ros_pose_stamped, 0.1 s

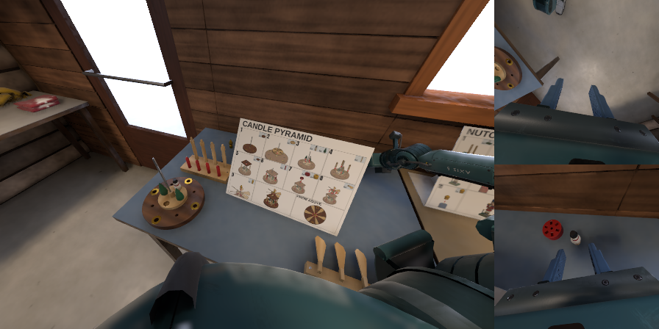R 445 -636 82, 63 -20 -75, -30 -95 0, 44. L 328 469 285, 0 0 -100, -20 98 0, 50. Base. Head -17 43. Camera 108 -24 549, 69 -21 -69, -29 -96 0
right_pose: {position: {x: 0.4451, y: -0.6359, z: 0.0819}, orientation: {x: 0.923, y: -0.143, z: 0.352, w: 0.054}}
right_gripper: {position: 0.0438}
left_pose: {position: {x: 0.3276, y: 0.4689, z: 0.2845}, orientation: {x: 0.101, y: -0.995, z: 0.001, w: 0.001}}
left_gripper: {position: 0.0496}
base: {forward: 0.0000, left: 0.0000, turn_left: 0.000}
head: {pan: -0.299, tilt: 0.758}

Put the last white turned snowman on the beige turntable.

right_pose: {position: {x: 0.4577, y: -0.6396, z: 0.0673}, orientation: {x: 0.923, y: -0.144, z: 0.352, w: 0.054}}
left_pose: {position: {x: 0.3277, y: 0.4692, z: 0.2844}, orientation: {x: 0.101, y: -0.995, z: 0.001, w: 0.001}}
head: {pan: -0.302, tilt: 0.758}
